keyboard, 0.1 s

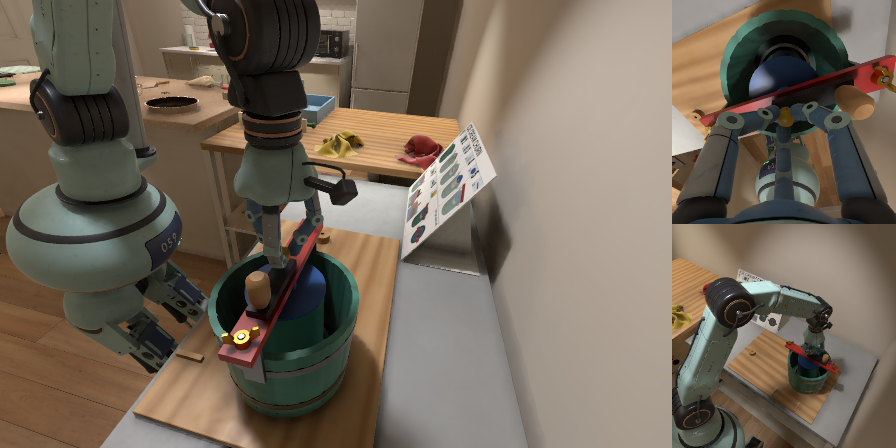R -61 260 320, 0 100 0, -89 0 -45, 13, tips 0 -13 146, 14 8 146, -12 7 145. Base. Camera 1295, 2 56 83, 100 -4 0

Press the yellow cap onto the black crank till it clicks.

> f4 x12
